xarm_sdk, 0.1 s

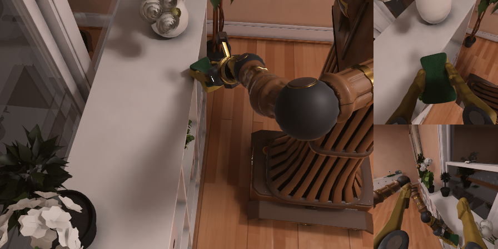R 385 21 746, 41 91 -7, 84 -41 -36, 100. L 479 100 342, 50 -51 -70, -72 -70 0, 39. Camera 416 760 1141, 10 -51 -85, -99 -13 -4
right.set_servo_cartesian([384.8, 20.9, 746.5, -101.3, -68.4, -13.6])
right.set_gripper_position(850)
left.set_servo_cartesian([478.7, 100.5, 341.5, -179.6, -45.6, -46.1])
left.set_gripper_position(335)

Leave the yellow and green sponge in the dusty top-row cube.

right.set_servo_cartesian([384.9, 20.9, 746.3, -101.2, -68.4, -13.7])
left.set_servo_cartesian([440.1, 63.8, 334.5, -180.6, -45.3, -44.9])
left.set_gripper_position(316)
